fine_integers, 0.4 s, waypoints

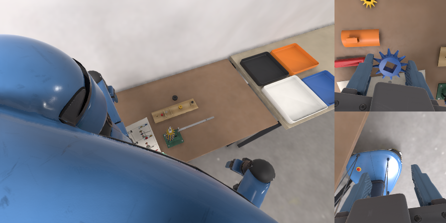R 315 -213 997, 13 1 -99, 5 -100 0, 70. L 292 537 1025, 9 9 -99, 64 -77 -1, 56. Base. Camera 84 32 1747, 39 23 -89, 51 -86 0
31451,-21271,99717,-31319,-810,-2037,6956,29162,53684,102489,-29051,-10465,-1810,5556,0,0,0

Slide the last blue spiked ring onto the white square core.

31459,-21259,99716,-31313,-810,-2036,6956,35979,43141,104042,-31049,-3453,-2352,4973,0,3,0
